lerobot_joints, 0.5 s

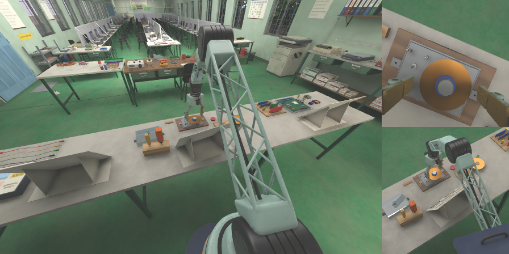R joints 8 58 78 0 44 -23, 955 -126 60, 0 0 -100, 26 -97 0, 148. Torso joints 155. Camera 59 186 810, 70 -22 -68, -29 -96 0
{"j1.pos": 7.7, "j2.pos": 58.2, "j3.pos": 78.1, "j4.pos": 0.0, "j5.pos": 43.8, "j6.pos": -22.7, "grip.pos": 84, "t1.pos": 155.0}

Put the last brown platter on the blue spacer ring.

{"j1.pos": 10.0, "j2.pos": 56.2, "j3.pos": 79.2, "j4.pos": -0.1, "j5.pos": 44.6, "j6.pos": -26.3, "grip.pos": 84, "t1.pos": 155.0}
